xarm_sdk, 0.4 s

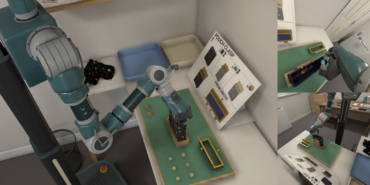R 413 -310 192, 0 0 -100, 25 -97 0, 8, tips 18 30 107, 18 62 108, 7 44 67, -10 41 60, -21 40 54. Base. Camera -58 -823 1066, 34 61 -72, 82 -57 -9
arm.set_servo_cartesian([412.8, -310.2, 192.4, 179.9, 0.0, 14.3])
arm.set_gripper_position(72)
arm.move_thumb(17.6, 30.0, 106.9)
arm.move_index(17.8, 61.9, 108.3)
arm.move_middle(6.5, 44.4, 67.1)
arm.move_ring(-10.1, 41.5, 60.0)
arm.move_little(-21.3, 40.1, 54.4)
base.move(0.0, 0.0, 0.0)

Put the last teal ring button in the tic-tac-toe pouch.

arm.set_servo_cartesian([412.8, -310.2, 192.4, 180.0, 0.0, 14.3])
arm.set_gripper_position(80)
arm.move_thumb(17.6, 29.0, 107.0)
arm.move_index(17.8, 62.9, 108.3)
arm.move_middle(6.5, 44.5, 66.8)
arm.move_ring(-10.2, 41.4, 59.5)
arm.move_little(-20.9, 40.2, 54.6)
base.move(-0.1, -0.1, 0.0)
